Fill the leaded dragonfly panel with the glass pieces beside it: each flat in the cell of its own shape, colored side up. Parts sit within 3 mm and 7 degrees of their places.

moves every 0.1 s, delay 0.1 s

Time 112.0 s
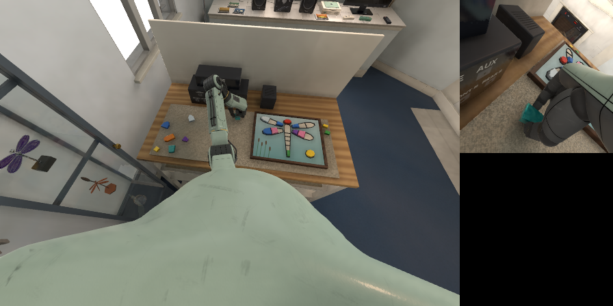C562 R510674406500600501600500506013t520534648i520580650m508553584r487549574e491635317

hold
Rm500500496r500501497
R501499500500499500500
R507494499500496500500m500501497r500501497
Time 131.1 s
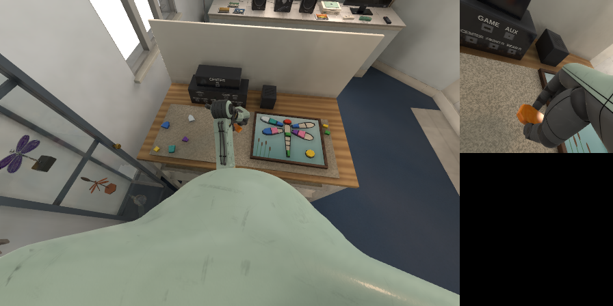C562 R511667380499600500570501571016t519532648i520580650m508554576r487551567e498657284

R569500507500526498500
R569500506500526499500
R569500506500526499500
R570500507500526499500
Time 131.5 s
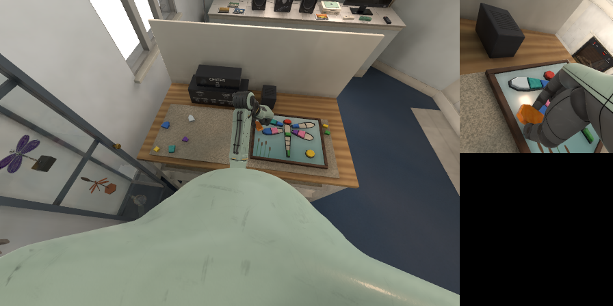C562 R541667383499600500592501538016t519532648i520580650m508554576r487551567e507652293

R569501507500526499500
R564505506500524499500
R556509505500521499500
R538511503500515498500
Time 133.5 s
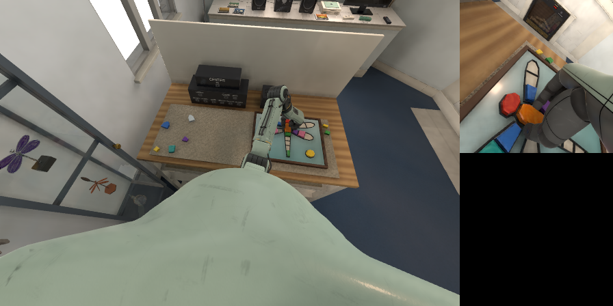C562 R582676386500600500599500487016t519532648i520580650m508554576r487551567e523640308

Rt500499500
Rt500499500i500501500
Rt500497500i499503500
hold
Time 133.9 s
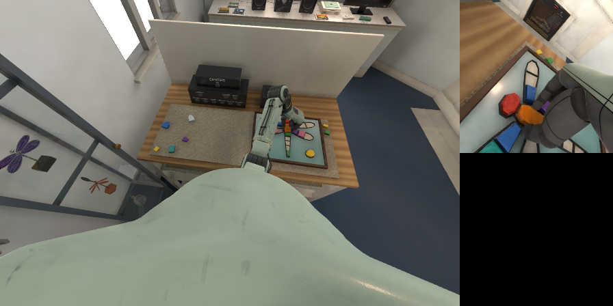C562 R582676386500600500599500487018t519531648i520582650m508554576r487551567e523640308

R500499500i500502500m500499505r500499504
R500493500t500499500m500500507r500499506
R498487500m500500507r500499506
R492485500500496500500m500501505r500499507
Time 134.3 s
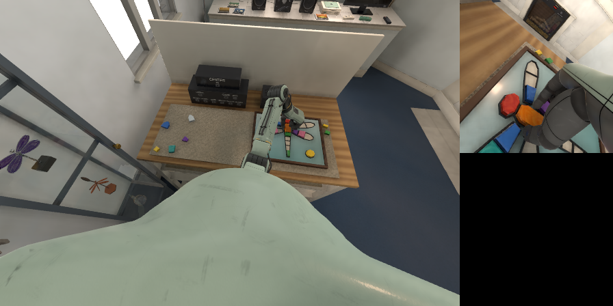C562 R582676386500600500599500487022t519528648i520584650m508553579r487550570e523640308

R482485501500491500500t500498500i499501500m500500503r500499506
R462488502500482500500t500495500i499504500m499500503
R443491503500473500500t501494500i500505500
R433494503500469500500t500496500m500500502r500500501
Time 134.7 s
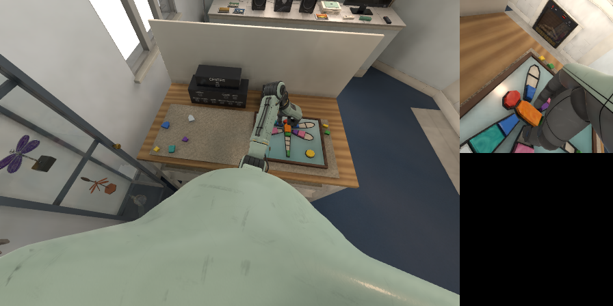C562 R573669387500600500600500503025t519526648i519586650m508554586r487549579e519643305

R430497503500467501500t500498500
R430500504500466501500m500499502
R430501504500466501500
R430500504500467501500
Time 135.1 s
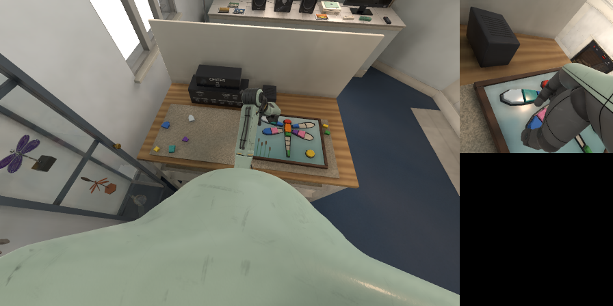C562 R543667388501600500587499550030t519522648i520590650m508553588r487549579e508652295

R429500503499467501500
R429500504500466501500
R430500504500466501500
R430500504500466501500
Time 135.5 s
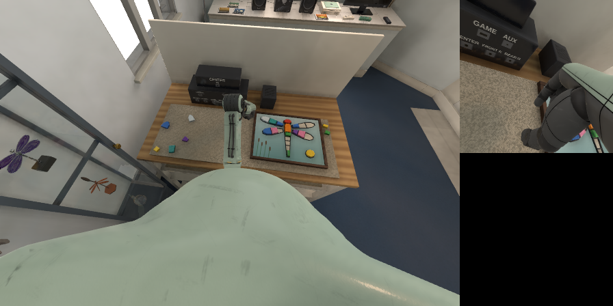C562 R512667390501600500551499586030t519522648i520590650m508553589r487549580e501655288

R430500504500466502500
R430500504500466502500
R430500504500467502500
R429500504500467502500
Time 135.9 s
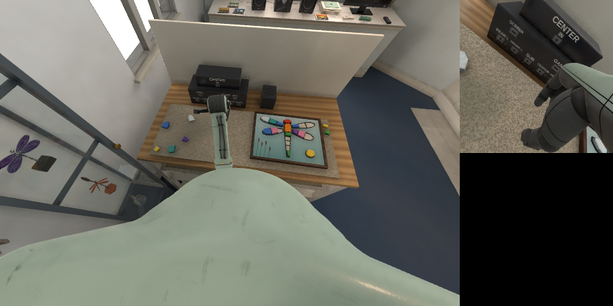C562 R485667391501600500508500600030t519522648i520590650m508553589r487549580e495655289

R429500503500466501500
R429499504500466501500
R430499504500466502500
R430500504500466502500
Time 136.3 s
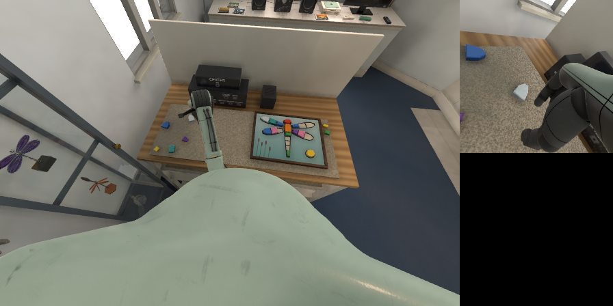C562 R450667392502600500453501588030t519522648i520590650m508553589r487549580e488651295

R431501504500467502500
R436504504500470501500
R443508503500473501500
R460511502500481502500
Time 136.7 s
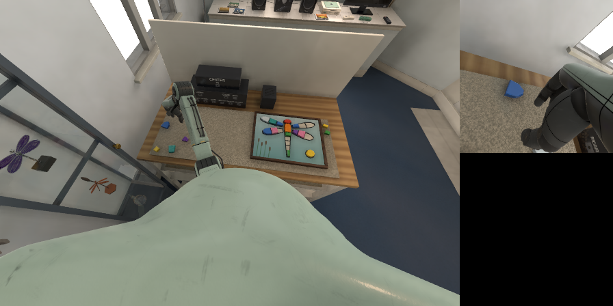C562 R421668394502600500416501555030t519522648i520590650m508553589r487549580e477641307

R478511501500490502500
R492507500
R498502500
hold
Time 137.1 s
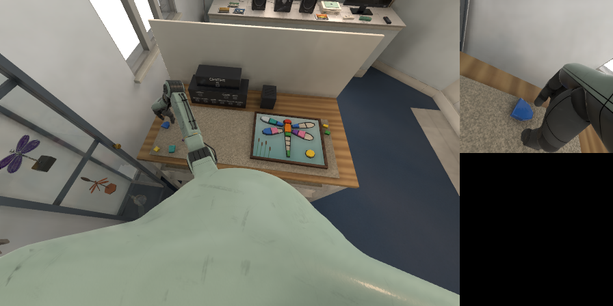C562 R409672394501600500407501538030t519522648i520590650m508553589r487549580e472635311

hold
R493502500
R487505498
R486510497500499500500
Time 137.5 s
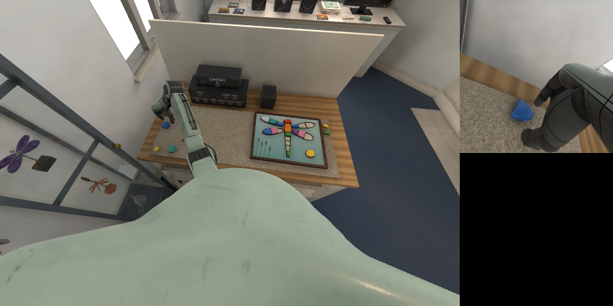C562 R409672394500600500408500538030t519522648i520590650m508553589r487549580e472635311

R489513498
R495514500
R499513500t500502500i500498500
R500510499t500505500i500494500
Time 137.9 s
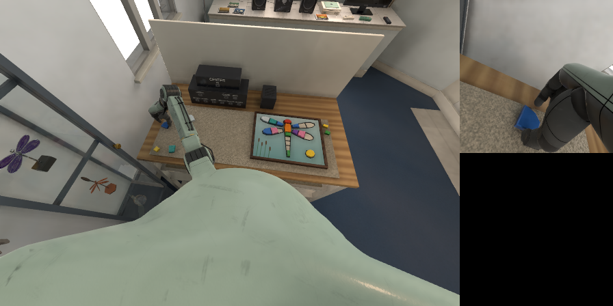C562 R403677394500600500407500537030t519522648i520590650m508553589r487549580e470635311

R500506500t500508500i500491500
Rt500510500i500494500
Rt500498500i500494500
Rt500500499i500495499
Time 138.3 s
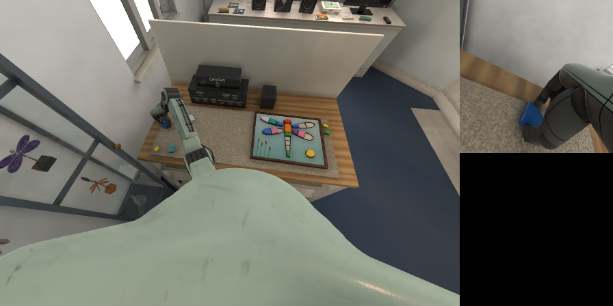C562 R403680394500600500407500537022t519528649i520585651m508553589r487549580e470635310

Rt501504499i501491498m500500497r500500497
R501497500t501510498i502488497m500500496
R501491499m500500496r500500496
R500482500t500510499m500500496r500500497
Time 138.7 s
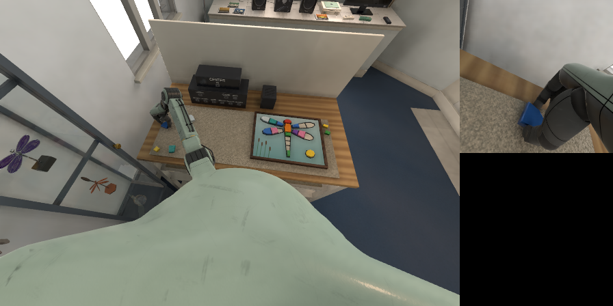C562 R403680394500600500407500537021t520528648i520582650m508553587r487549577e470635310

R499478500t501509499i501492499m500500496r500500497
R500485500t500505499i500495499m500500496r500500497
R500495500t501504499i500495499m500500496r500500497
Rm500500498r500501498
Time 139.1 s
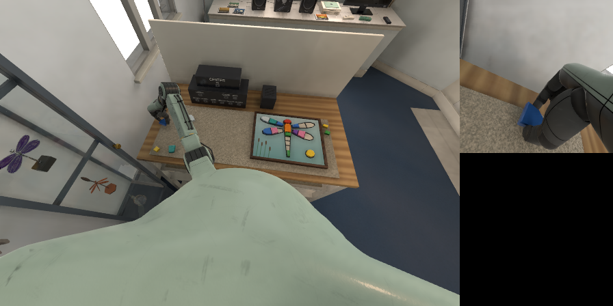C562 R403673394500600500407500537020t519528649i521582650m508553582r487549574e469634311

Ri500496499
R501499499t500505499m500500501
R508493499500502500500
R519488498500505500500
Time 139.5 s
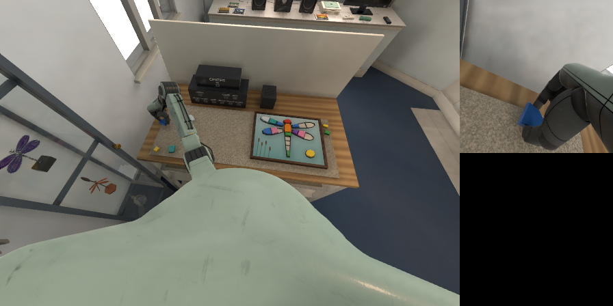C562 R403672393500600500407500537021t520527648i520582650m508553580r487550571e470634311

R540488496500509500500i501494499
R558490494500512500500
R567494493500514500500t500506499i501493499
R570498493499515500500t501507499i501493499m500501499r500501499
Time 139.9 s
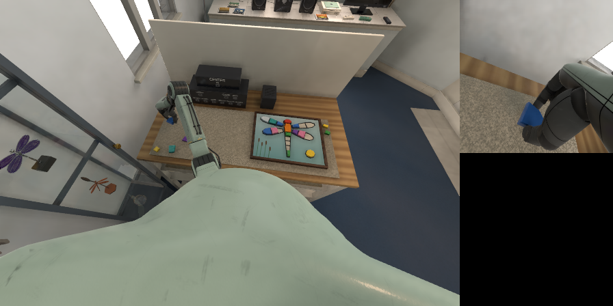C562 R420668392500600501413499549021t520527648i520582650m508553580r487550571e478641306

R571500492499516499500t501509499i501492499m500501497r500501498
R571500492499516499500i501491498r500501497
R571501493499515499500t500510498i501490497m500500498
R571501493499515499500m500500498
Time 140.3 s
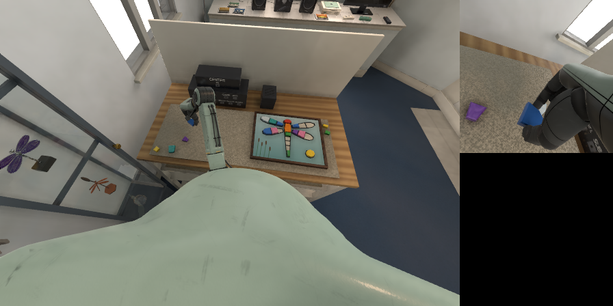C562 R450667389499600501427499568021t520528649i520582650m508554578r487551569e491650297

R571501493499516499500i501490498
R571500493499516499500t501510498
R572500492499516499500
R572500492499516499500
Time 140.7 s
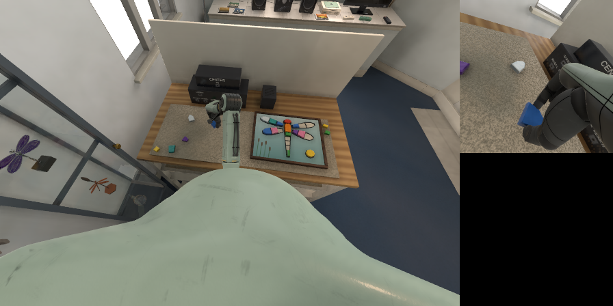C562 R482667386499600501445499584021t519528648i520582650m508554576r487551568e502655289

R571500493499515499500
R571501493500515499500
R571501493500516499500
R571500493499516499500
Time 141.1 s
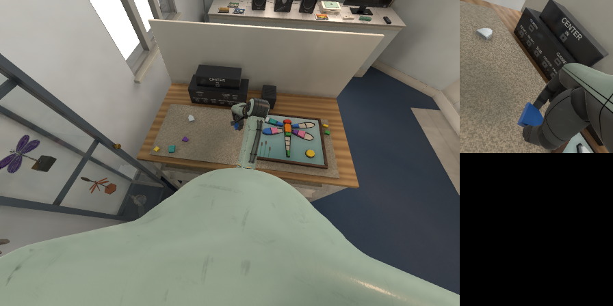C562 R509667383499600500464499593021t519528648i520582650m508554576r487551568e511656285

R572500493499516499500
R572501492500516499500
R571500493500516499500
R571499493500516499500
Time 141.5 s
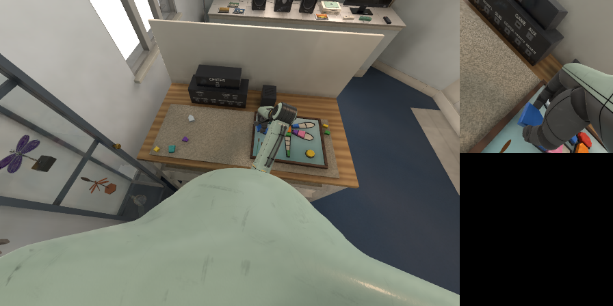C562 R544667379499600500490500600021t519528648i520582650m508554576r487551568e520655284

R572500493500516499500
R572500493500516498500
R572500492499515498500
R571501492500515499500
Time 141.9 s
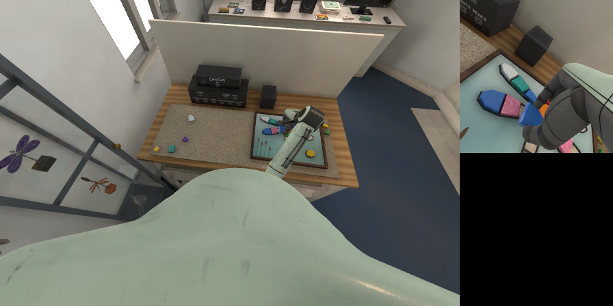C562 R576667376499600500514500599021t519528648i520582650m508554576r487551568e531651285

R566505493500515499500
R559509494500514499500
R541511496500509498500
R521511498500505498500
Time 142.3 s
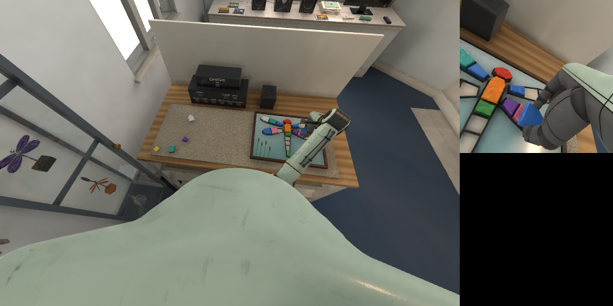C562 R601669373499600500533501594021t519528648i520582650m508554576r487551568e542646287

R508506500
R502502500
Rt501509498i501492498r499501499
Rt501506499i501495499m500500501
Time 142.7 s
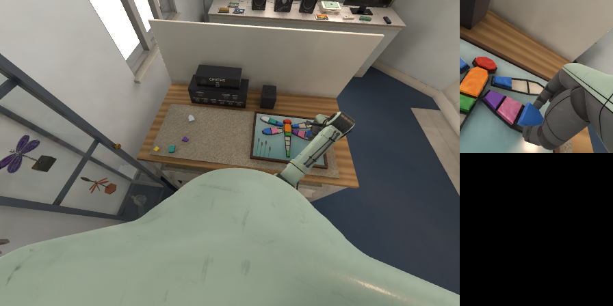C562 R610673372500600500540501592021t519528648i520582650m508554576r487551568e544645287

Rt501504499i501496499m500500502r500499501
R500503500m500499503r500499503
R500506500m500499503r500499503
R500507500r500499502
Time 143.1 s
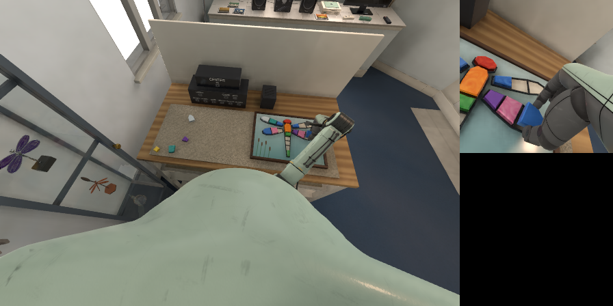C562 R610673372500600500540500592021t520527648i520582650m508553578r486551569e544645287

R500507500501501500500
R500506500
R500504500500500500500
R500503500
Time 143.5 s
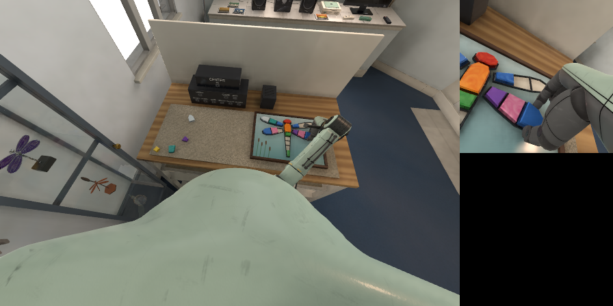C562 R610676372500600500540500592021t520527648i520582650m508553579r486550571e543646286

Rt500504500i500497500m500500501r500500501
Rt500501500i500499500r500500501
R499500500t500499500i500500499m500500499r500500499
Ri500500499m500500499r500500499
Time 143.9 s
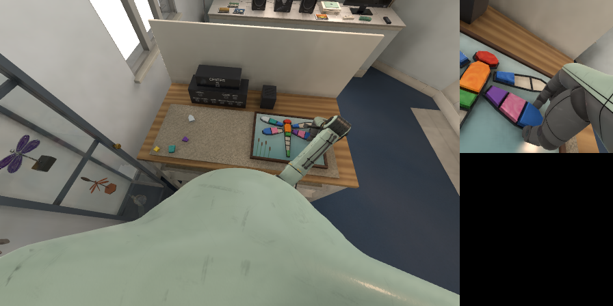C562 R610677372500600500540500592021t520527649i520583650m508553580r486550572e543646286

R500500500t500499500i500501500
Rt500499500
Rt500497500i500502500
R500498500t500498500
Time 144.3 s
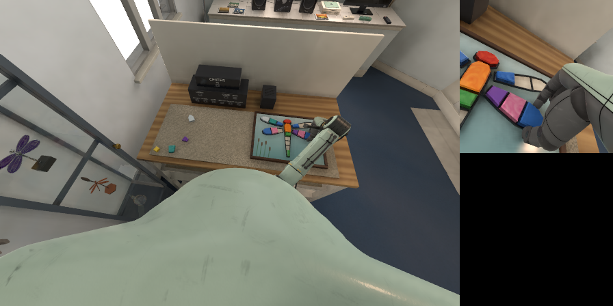C562 R610677372500600500540500592024t520526648i520584650m508553579r486550571e543646286

R500491500t500499500i500502500m500500501r500500501
R501484500t500501500i500502500m500500505r500499505
R507483500500501500500m500500507r500499506
R516485501500503500500t500502500i500499500m500500509r500499507
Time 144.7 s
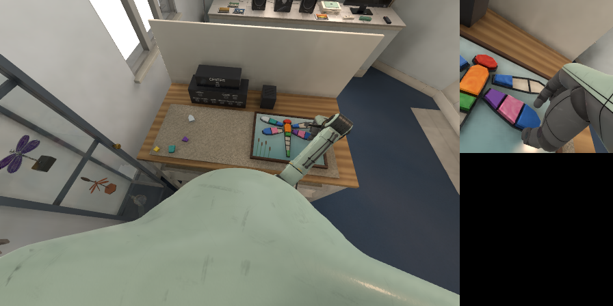C562 R610675372500600500540500592026t520524648i520586650m508553580r486550571e544645287

R533488503500506500500t500505500i500496500
R549491504500508500500
R553498505500509500500t500504500i500496500
R549505504500509500500t500501500i500499500
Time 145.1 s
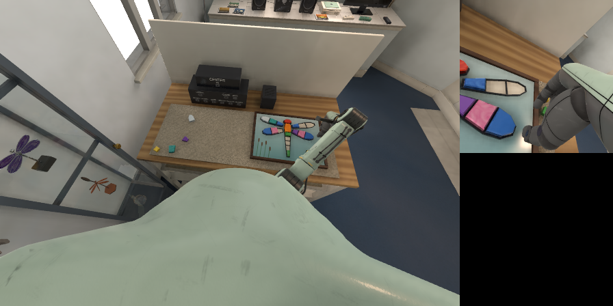C562 R624668373500600500547500588021t520529648i520584650m508552590r486548579e553638291

R534509503500506499500t500504499i500495499m500500498r500500498
R518509501501503498500t500501500i500498500m499500500r500500501
R506506500501502499500t500501500r500500501
Rt500504499i500496499m500500498r500500499
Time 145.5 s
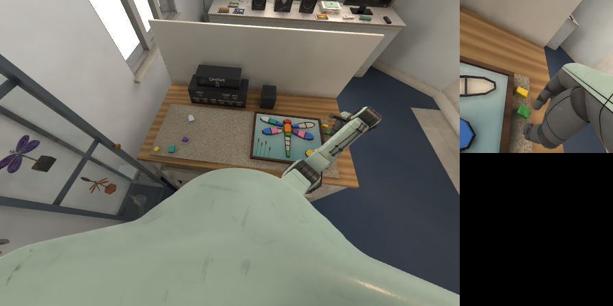C562 R639671375499600500555501583016t520532648i520580649m508552589r486548578e561629294

R500500500500500499500t500499500i500501500m500500501r501500500
Rt500502500i500498500m501500500
R499501502t500498501i500502501m500500502r500500501
R500503507500499500500t500501500i500498500m500501500
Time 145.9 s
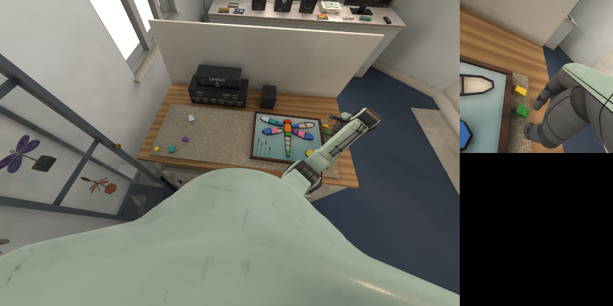C562 R640672375500600500556500583014t520533648i521580649m508552589r487548579e561629294

R501505513500498500500t500498500i500501500m500500501
R501509514t500499500
R500513511500499500500
R500514505
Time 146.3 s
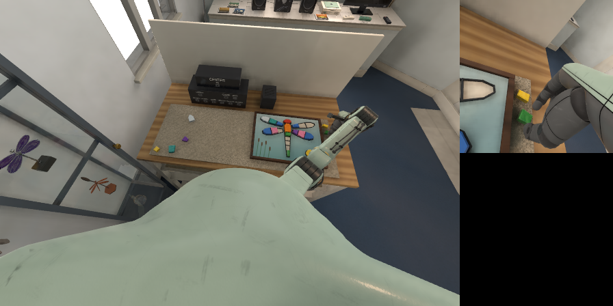C562 R640674379500600500554500584016t520532648i521581650m508552590r487548579e562626297

R500512501
R500510500t500504500i500496500
R500506500t500508500i501493500
R500502500t500510500i501490500
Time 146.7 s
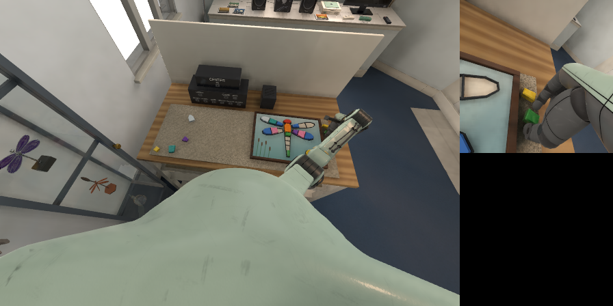C562 R640680381499600500554501584015t520532648i521580650m508552590r487548579e562625298

Rt500502500i500498500m500500499
Rt500504499i500494498m500500497r500500497
Rt501507498i501491497m500499496r500500496
R500497500m500500496
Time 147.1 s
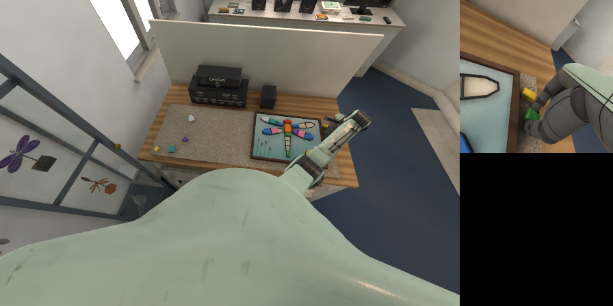C562 R640680381500600500554500584007t520538648i521576650m508552589r487548579e562625298

R500492500t501509498i502490498m500500496r500500497
R500482500m500500496r500500497
R500477500m500500496r500500497
R500485500i501491497m500500496r500501497
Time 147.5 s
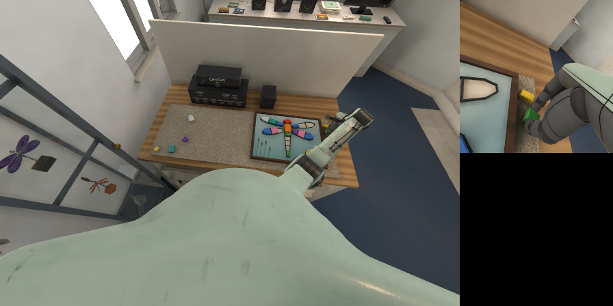C562 R640678381500600500554500584006t520538648i521574650m508552584r487548575e562625297

R500495500m500500496r500501497
hold
Rt501510497m500501497r500501497
R498499499
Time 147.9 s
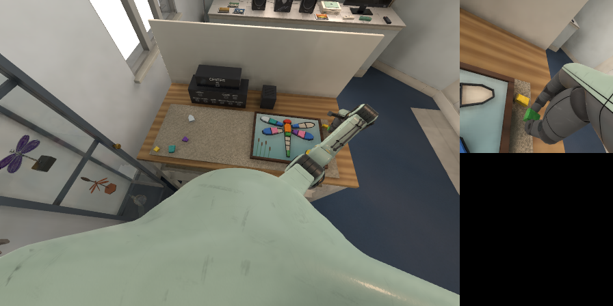C562 R640673381500600500554500584006t520538649i521574650m508552579r487549571e563625298

R492494498500504500500
R485489496500508500500m500501499r500502499
R475489493500513500500
R467493490500518500500
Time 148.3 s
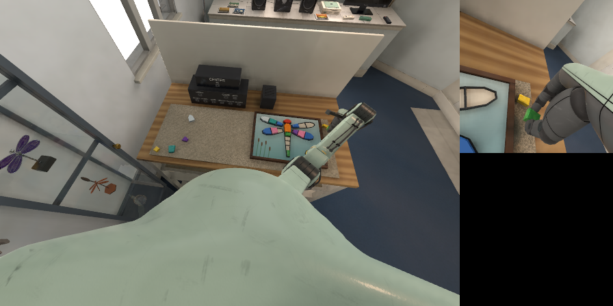C562 R637670380500600500559500581006t520538648i521574650m508553576r486551568e559629297

R464495489499520500500
R458496488499523500500
R449499485499528500500
R442501483499531501500
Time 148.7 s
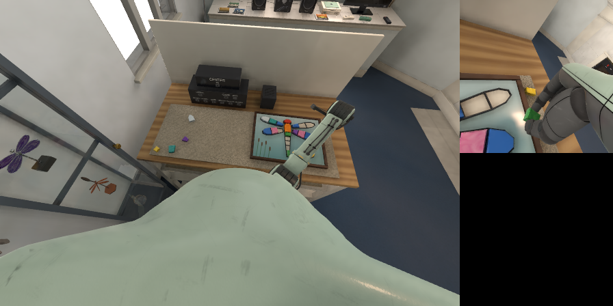C562 R621667375500600501581499559007t520538648i521574650m508554576r486552567e545641294

R439501482499533501500
R438502482498534501500
R441507483498532501500
R449511485498528501500
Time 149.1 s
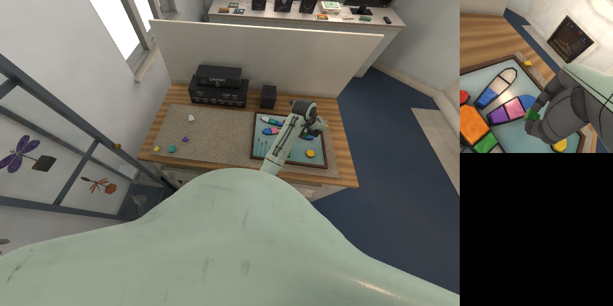C562 R595668367500600502599499514007t520538648i521574650m508554576r486552567e527650291

R467512490498519501500
R483511495498509501500
R494507498499503501500
R499502500
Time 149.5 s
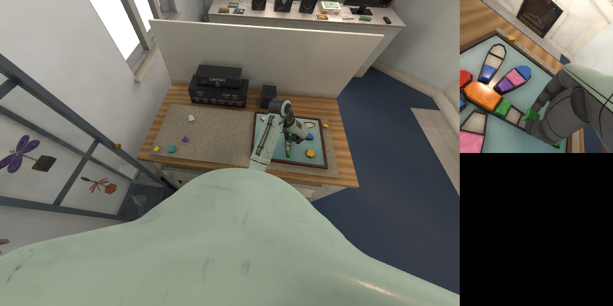C562 R579672362501600501599499484007t520538648i521574650m508554576r486552567e519652290

hold
hold
R500503499
R500506499
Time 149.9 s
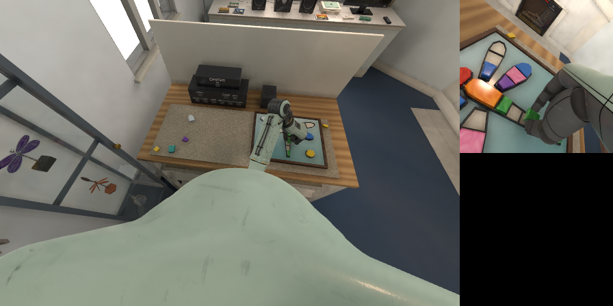C562 R579673362500600500599500484007t520538648i521574650m508554576r486552567e519652290

R499508499
R499507500
R500506500
R500505500
